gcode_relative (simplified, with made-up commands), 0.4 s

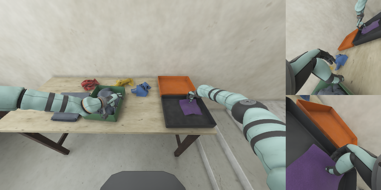R 654 -385 837, -7 0 -100, 100 0 -7, 24, tips 13 22 104, 18 57 105, 3 59 105. L 521 151 962, 35 -25 -90, -74 52 -43, 48, tips 13 -9 104, 17 -70 105, 4 -70 105. Base. Head 0 40. Camera 117 0 1426, 71 0 -70, 0 -100 0

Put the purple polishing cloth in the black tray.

T1 G91 G1 X2.6 Y1.0 Z17.5 A0.0 B0.0 C0.0 S24.4
T1 M100 (middle) 0.0 0.2 1.1
T2 G91 G1 X0.0 Y0.0 Z0.0 A0.0 B0.0 C0.0 S48.0
